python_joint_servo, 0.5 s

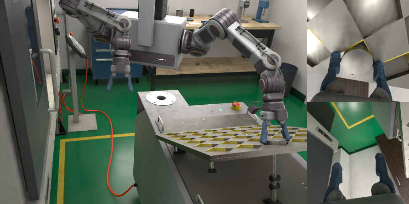R joints 129 13 77 130 68 1 9, 329 -34 1243, 45 13 -88, -31 95 -2, 72. L joints 129 16 -51 83 -35 -14 10, 446 538 1218, 43 23 -87, -47 88 0, 72. Torso joints 705. Base. Camera 1287 310 1738, -86 -19 -47, -24 97 6
right.servo_j([2.250, 0.231, 1.339, 2.266, 1.184, 0.017, 0.164])
right.gripper.move(0.072)
left.servo_j([2.249, 0.277, -0.887, 1.450, -0.613, -0.241, 0.180])
left.gripper.move(0.072)
torso.move(0.705)
base.move(0.000, 0.000, 0.000)

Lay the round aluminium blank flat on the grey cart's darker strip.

right.servo_j([2.250, 0.229, 1.340, 2.266, 1.185, 0.016, 0.164])
left.servo_j([2.250, 0.278, -0.888, 1.451, -0.614, -0.241, 0.178])
left.gripper.move(0.030)
